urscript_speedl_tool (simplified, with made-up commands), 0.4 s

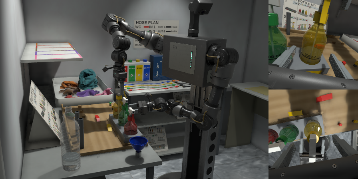R -82 465 1532, 1 100 0, -35 0 94, 98. L -29 587 1535, -99 14 -7, -7 0 100, 88. Base. Camera 695, 1 29 96, 100 -2 0

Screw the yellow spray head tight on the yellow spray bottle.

right: speedl(in_tool([0.000, 0.001, -0.001, -0.01, 0.00, -1.95]), a=5)
right: rq_move(28)
left: speedl(in_tool([0.002, -0.002, 0.051, 0.00, 0.00, 0.00]), a=5)
left: rq_move(51)
set_base([0.000, 0.000, 0.000])
